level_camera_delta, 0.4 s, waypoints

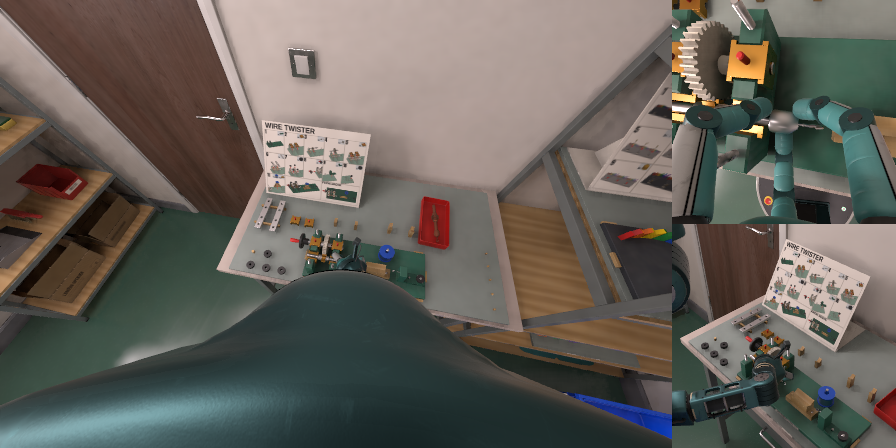R 33 741 276, -11 81 57, 77 43 -47, 25, tips 0 -22 152, 16 9 152, -19 11 152. Base. Camera 824, 0 87 50, 100 0 0

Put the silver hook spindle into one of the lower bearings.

R502490496501500500499t500501500i500500500m501500501 B500500500
